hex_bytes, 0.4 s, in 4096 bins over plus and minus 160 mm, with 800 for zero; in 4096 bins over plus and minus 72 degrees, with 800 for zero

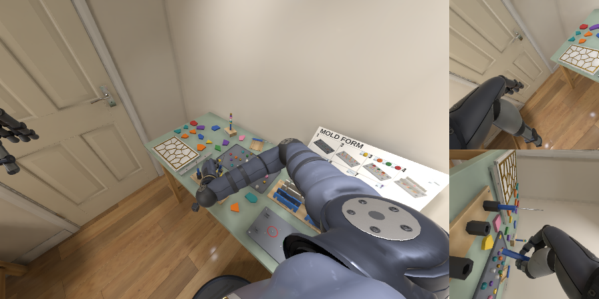R -27 549 446, 55 55 62, -65 -18 74, 1, tips 16 35 124, 16 58 126, 6 44 65, -10 42 58, -22 41 52. L -441 225 235, 0 100 0, 51 0 -86, 96, tips 15 12 123, 21 -106 124, 4 -106 125, -13 -107 122, -28 -104 102. Base. Head -31 44. Camera 664, 0 69 73, 100 0 0

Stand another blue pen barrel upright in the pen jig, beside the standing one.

9C58DE5EA8087286E5FFC800800800800800800800800800800800800800800800800800800800800800000800800800800800800800800800800800800800800800800800800800800
